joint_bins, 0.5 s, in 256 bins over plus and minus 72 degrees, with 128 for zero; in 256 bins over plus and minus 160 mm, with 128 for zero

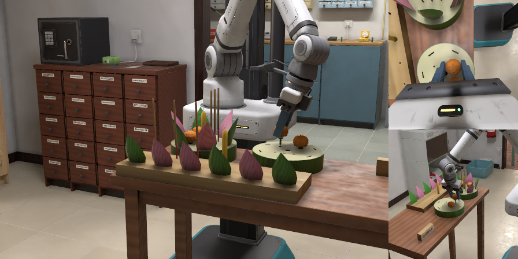R joints -47 33 104 -15 58 145, 424 316 83, 1 -32 -95, -100 -3 0, 37. Torso joints 455. Base. Camera 1652 672 388, -87 -43 -23, -44 90 -1

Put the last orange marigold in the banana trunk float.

128 130 129 128 126 129 76 128 128 128 128
